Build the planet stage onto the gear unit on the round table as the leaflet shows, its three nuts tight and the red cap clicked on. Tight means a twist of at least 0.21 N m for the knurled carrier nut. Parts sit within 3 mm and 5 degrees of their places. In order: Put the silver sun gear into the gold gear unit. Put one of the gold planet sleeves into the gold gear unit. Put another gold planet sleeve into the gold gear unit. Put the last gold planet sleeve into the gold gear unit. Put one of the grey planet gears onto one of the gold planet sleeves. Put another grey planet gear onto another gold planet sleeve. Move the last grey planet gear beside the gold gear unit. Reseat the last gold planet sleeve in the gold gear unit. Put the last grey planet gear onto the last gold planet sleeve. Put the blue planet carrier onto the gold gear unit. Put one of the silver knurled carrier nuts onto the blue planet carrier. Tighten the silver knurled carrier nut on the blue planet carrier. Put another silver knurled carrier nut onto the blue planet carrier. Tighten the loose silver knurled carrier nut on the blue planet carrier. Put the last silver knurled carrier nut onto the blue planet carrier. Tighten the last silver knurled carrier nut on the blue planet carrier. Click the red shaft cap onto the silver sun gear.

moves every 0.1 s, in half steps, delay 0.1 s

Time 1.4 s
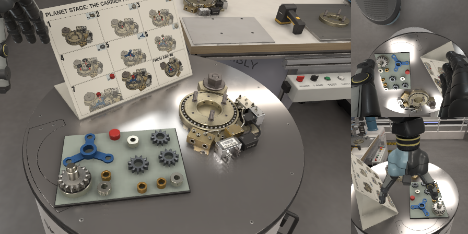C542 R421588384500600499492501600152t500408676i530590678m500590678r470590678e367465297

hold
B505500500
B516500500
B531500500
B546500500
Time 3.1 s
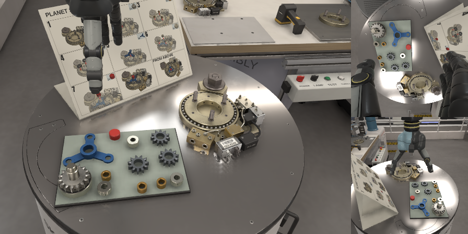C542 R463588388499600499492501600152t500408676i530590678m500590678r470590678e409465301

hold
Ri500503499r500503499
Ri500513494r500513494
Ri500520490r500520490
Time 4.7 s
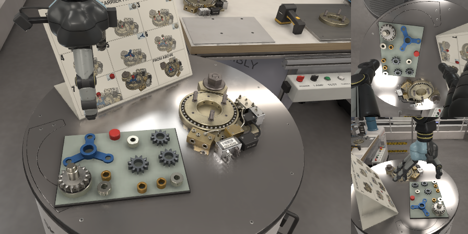C542 R458597373500600500475500597135t500419677i530625657m500578679r470625657e405463294

R471582399500468500500t500507500m500490500
R474590407500472500500t500506500m500490500
R479588430499478498500t500507500m500489500
R487578456497486499500t500507500m500488500
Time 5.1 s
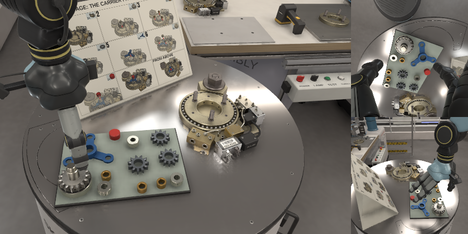C542 R452614352500600501454499589114t500427676i530625657m500565678r470625657e403461288

R494554480t500508499m500488500
R498526494t500508499m500488500
Rt500509500m500489500
Rt500509500m500489500
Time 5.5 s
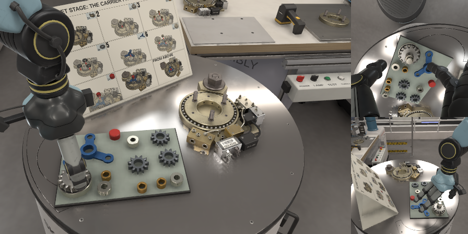C542 R451624349500600500450500587091t500436676i530625657m500551678r470625657e407463292

Rt500509500m500489500
Rt500510500m500488500
Rt500509500m500488500
Rt500510500m500495500
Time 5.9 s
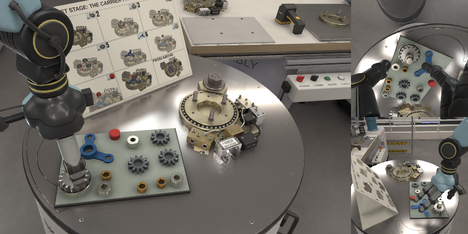C542 R451623349500600500451500587068t500446676i530625657m500537678r470625657e407463292

Rt500511500m500495500
Rt500512500
Rt500512500
Rt500501500m500498500
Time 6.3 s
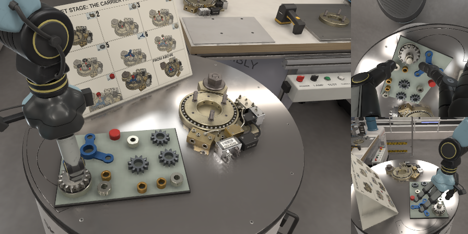C542 R451623349500600500451500587050t500458676i530625657m500531678r470625657e407463292

R502500499t500507499i500498501m500487497r500498501
R500512500t500502500i500500499m500501500r500500499
R497528499t500505500i500501499m500503501r500501499
R497540499
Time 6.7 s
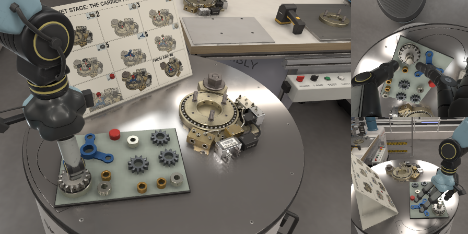C542 R451625349500600500451500587039t500464676i530623658m500526677r470623658e408463292

R499540498t500503500
R499532498m500501500
R500522500502500499500
R500512500
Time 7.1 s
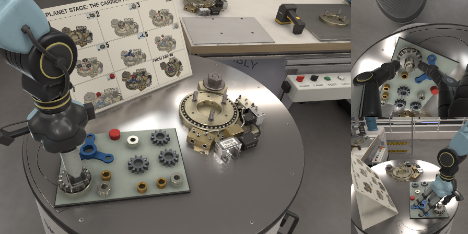C542 R450632348500600499451500587041t500466676i530625657m500531678r470625657e413465297

hold
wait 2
Rt500502500m500497500
Rt500506500m500493500
R498500501t500509500m500490500
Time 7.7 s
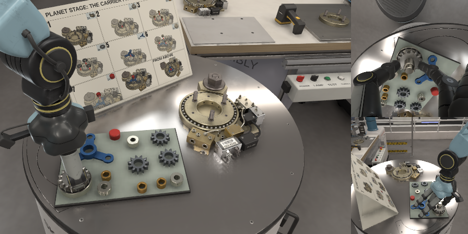C542 R450633348500600500451500587040t500467676i530625657m500530678r470625657e414466298

Rt500511500m500489500
Rt500511500m500494500
Rt500499500m500494500
Rt500506497i500498502m500488495r500498502
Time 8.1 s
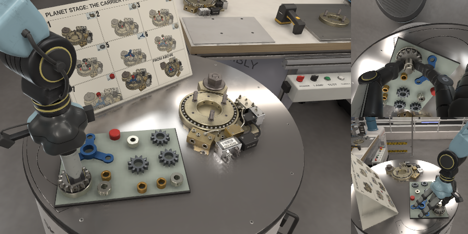C542 R450633349500600500451500587022t500476676i530625657m500520679r470625657e414466298

Rt500516493i500494505m500473487r500494505
Rt500526488i500493506m500462479r500493506
Rt500527488i500493506m500462479r500493506
R500494500t500527488i500492506m500462479r500492506
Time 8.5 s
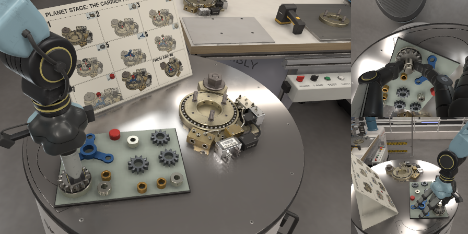C542 R450634349500600500451500587018t500476675i530620661m500518678r470620661e414466299

R500484500i500492506r500492506
R501470502i500492506m500461479r500492506
R508454504i500492505r500492505
R517442515
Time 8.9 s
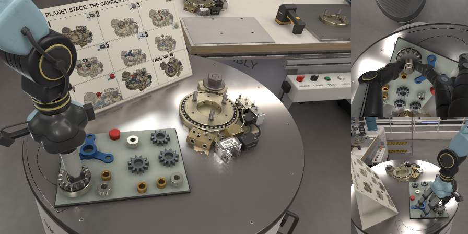C542 R450632349500600500451500587018t500477675i530612668m500518678r470612668e413465297

R536448531
R552458545501500502500i500496502m500461478r500496502
R561472551i500495503r500495503
R563476551e528514532
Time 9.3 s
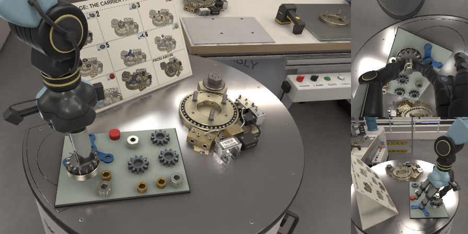C542 R457622354500600500450500587018t500477675i530604672m500518678r470604672e411464295

R562480552i500496502r500496502e532518536
R561482555502500499500e534520533
R563484554e537522530
R563484551i500498501r500498501e538524532
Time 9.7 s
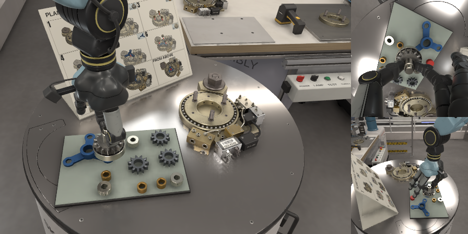C542 R469620366499600500450499587018t500477675i530599675m500518678r470599675e418468301

R562486552e538524532
R562488552502500499500e538526532
R563488554503500501500e538528535
R563488554
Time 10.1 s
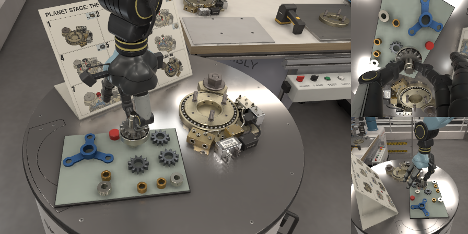C542 R482618376499600501451499587018t500477675i530597676m500518678r470597676e427473308

R563490554
R563492554
R562492552
R562492552
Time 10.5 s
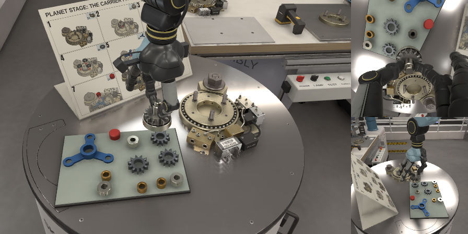C542 R496617388498600501451498587018t500477675i530597676m500518678r470597676e435479315

R562492552503502498500
R563494554
R562494552503500501500
R563496554
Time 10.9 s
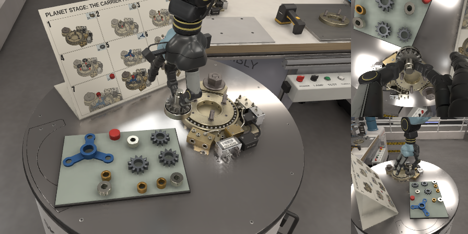C542 R508617399498600502451497587018t500477675i530597676m500518678r470597676e444487322

R565498553
R562498552
R562500552
R557506549
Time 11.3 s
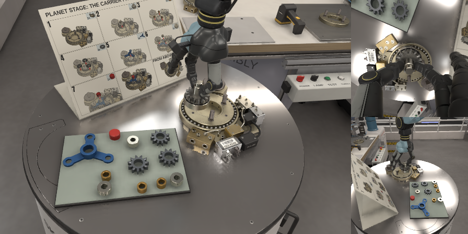C542 R521618410497600502451497587018t500477675i530597676m500518678r470597676e453499330

R543522536
R523534520
R509534506
R501526502503500498500
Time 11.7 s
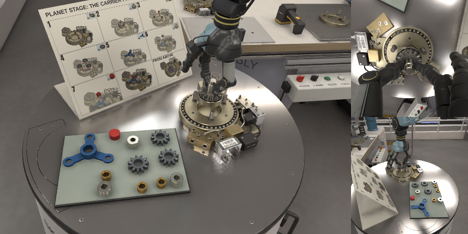C542 R531623418497600502451497587018t500477675i530597676m500518678r470597676e460510336

R499512498
hold
hold
hold
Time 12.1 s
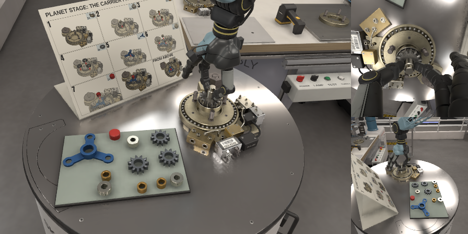C542 R531628418498600504451496587018t500477675i530597676m500518678r470597676e461512337

hold
hold
R498490497
hold
hold
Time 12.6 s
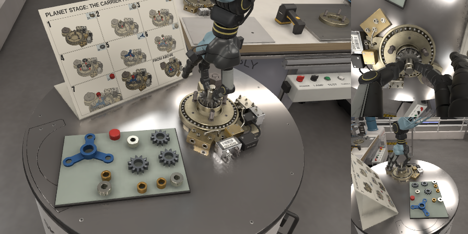C542 R531628418498600504451496587018t500477675i530597676m500518678r470597676e460511337

hold
R499494498
R501494497500502500500
R503496498500506500500
R504498499
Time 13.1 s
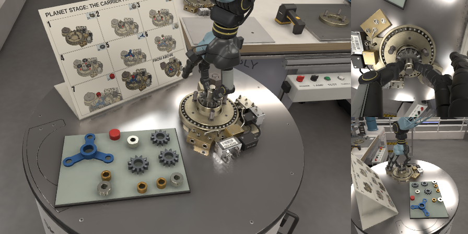C542 R531628418498600504452496588018t500477675i530597676m500518678r470597676e460511336

R502502499
R499502498
R499504498e498504508
R499504498
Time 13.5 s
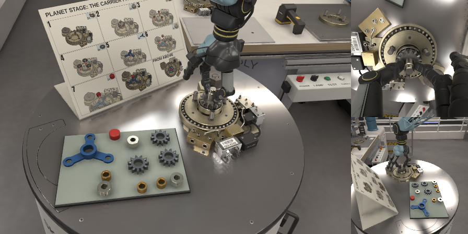C542 R531630418498600504453496588018t500477675i530597676m500518678r470597676e461512337

R499504498
R499504498
R499504498
R500506500
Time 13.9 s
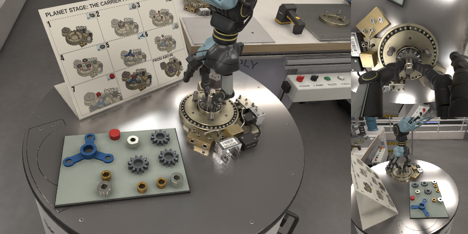C542 R531632418498600504453496588018t500477675i530597676m500518678r470597676e461513338

R499504498
R499504498
R499504498
R500506500
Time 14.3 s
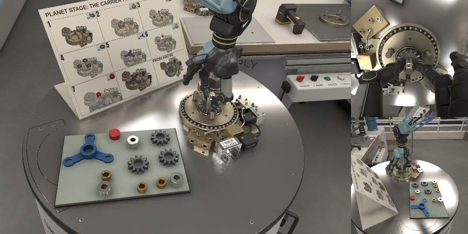C542 R531635418498600504453496588018t500477675i530597676m500518678r470597676e461514338

R499504498
R499504498
R499510498
R499510498
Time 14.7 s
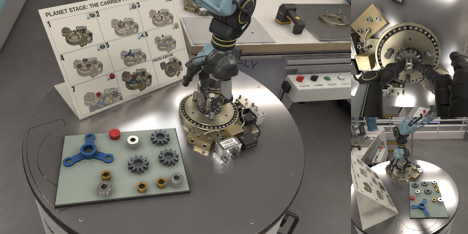C542 R531635418499600504453496588018t500478675i530597676m500519678r470597676e462515339

R500494500
hold
hold
R499494498
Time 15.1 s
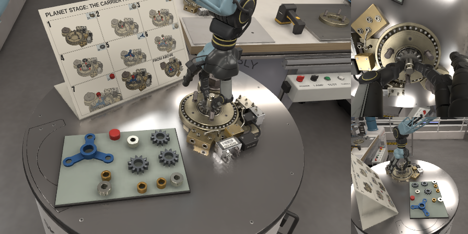C542 R531635418498600503453496588018t500478675i530597676m500519678r470597676e462515339

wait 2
R501498497t500513496m500478491
R501496497t500499500m500499500
R499494498m500501500
R499488498
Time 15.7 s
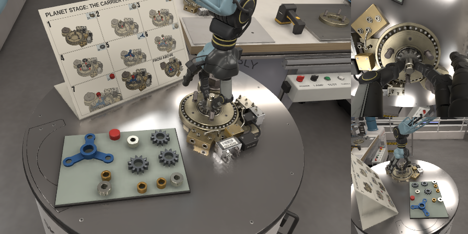C542 R531635418498600504453496588021t500476675i530597676m500520679r470597676e462515339

R499464498t500500499m500500499
R496440493500498500500t500499499
R473428470500486500500t500498499m500501499
R443432444498472501500t500497501i500512493m500504500r500512493
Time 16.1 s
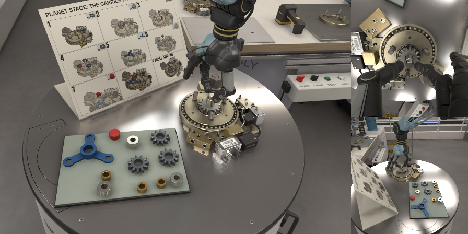C542 R531627417499600504452496588022t500475675i530597676m500521678r470597676e460512337

R420448421497460499500t500498501i500517490r500517490
R408468410497454499500t500499501i500516490r500516490
R403486406497452499500i500514490r500514490
R402494404497450499500i500512491r500512491
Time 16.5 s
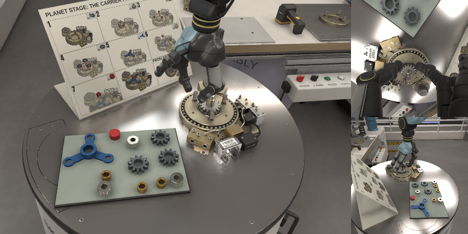C542 R515618402499600503429497571028t500473675i530613666m500524678r470613666e451494324

R402500404497450499500
R400504405497450502500i500505496r500505496e445440436
R402508404497450502500i500502498r500502498
R402512404497450499500
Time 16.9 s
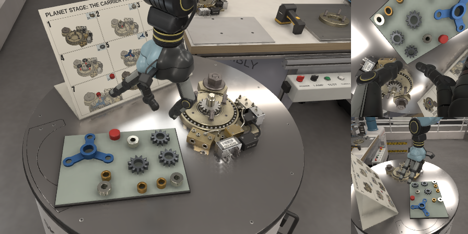C542 R495618383499600502409498542028t500473675i530623659m500524678r470623659e440479309

R404520403497452499500
R405526405497452499500
R408542413498454501500
R418556420498458501500
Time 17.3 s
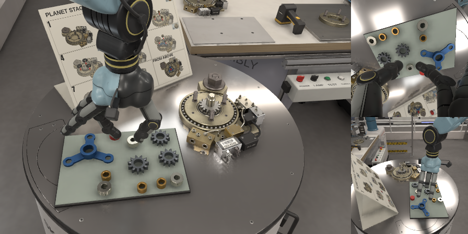C542 R476622363500600501400500509028t500473675i530624657m500524678r470624657e429470298

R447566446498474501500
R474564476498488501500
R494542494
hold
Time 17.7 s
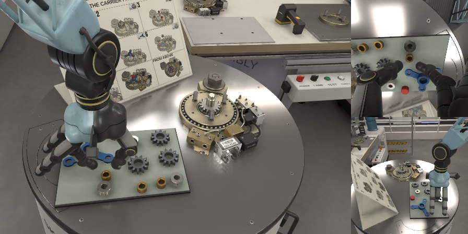C542 R466635354500600500400500492028t500473675i530624657m500525678r470624657e429470296

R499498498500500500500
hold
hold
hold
